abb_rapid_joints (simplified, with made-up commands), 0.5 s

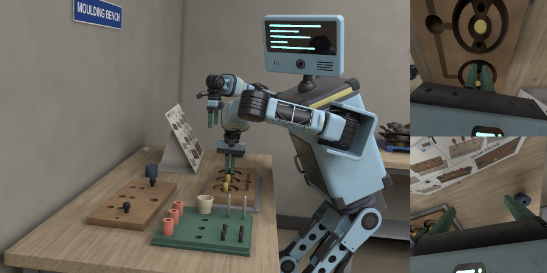R joints 139 76 -98 112 -79 101 -121, 421 -409 171, -1 1 -100, -37 -93 0, 110. L joints 130 4 -109 103 -80 70 -20, 396 -43 38, 0 0 -100, 91 -42 0, 10. Torso joints 410. Base. Camera 742 1669 519, -13 -97 -19, -99 12 6
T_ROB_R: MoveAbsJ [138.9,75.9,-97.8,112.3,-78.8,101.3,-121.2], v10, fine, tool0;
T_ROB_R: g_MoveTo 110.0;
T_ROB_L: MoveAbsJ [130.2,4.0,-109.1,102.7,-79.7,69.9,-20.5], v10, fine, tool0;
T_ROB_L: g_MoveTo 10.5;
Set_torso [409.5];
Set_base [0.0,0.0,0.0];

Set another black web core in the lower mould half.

T_ROB_L: MoveAbsJ [129.5,3.7,-109.9,102.6,-81.0,69.4,-19.9], v20, fine, tool0;
T_ROB_L: g_MoveTo 0.5;
